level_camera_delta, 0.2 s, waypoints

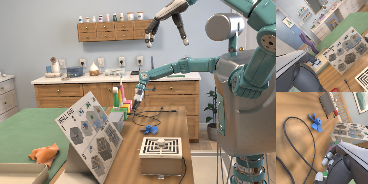R -48 526 1597, -34 94 6, -16 0 -99, 11, tips 17 28 106, 17 66 108, 7 43 74. L 93 64 884, 0 100 0, 99 0 -14, 96, tips 15 12 123, 21 -106 124, 4 -106 125. Base. Camera 580, -1 25 97, 100 5 0

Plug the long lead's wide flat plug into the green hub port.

R530480510499513499507t499495500i499505500m500500500 L500500500500500500500 B500500500
